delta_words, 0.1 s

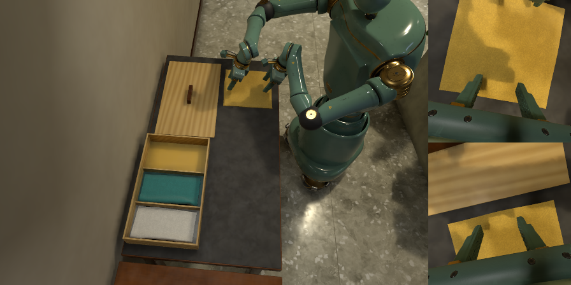R 75 1117 989, -31 95 2, 8 0 100, 60. L 236 1117 977, -37 93 3, 8 0 100, 60. Base. Camera 1958, 0 86 51, 100 0 0

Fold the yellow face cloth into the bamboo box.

R right 1 down 11 away 3 L down 11 away 2 tipaway 0
